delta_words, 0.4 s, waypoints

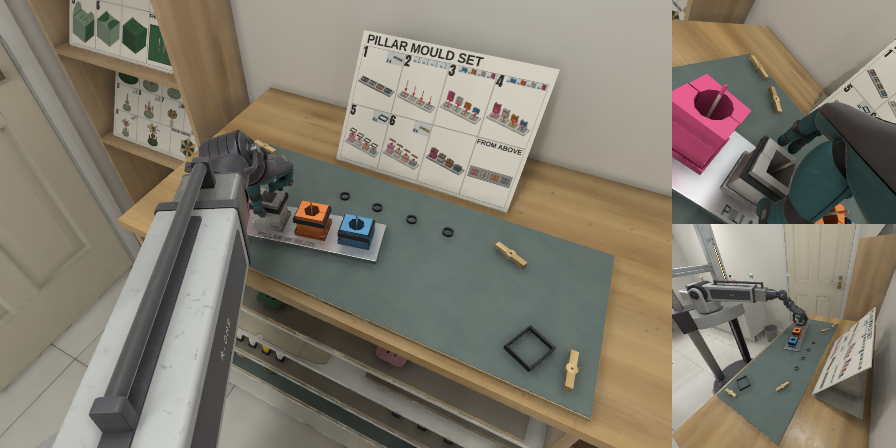R -152 619 641, 3 100 2, 27 -2 96, 62, tips 14 9 122, 24 86 123, 6 86 123, -8 29 68, -17 31 60. Base. Camera 710, -2 74 67, 100 3 0

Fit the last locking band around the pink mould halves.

R right 6 up 21 near 1 ccw 1 open 1t501500500i500501500m500500500r499502505l500500508 B500500500
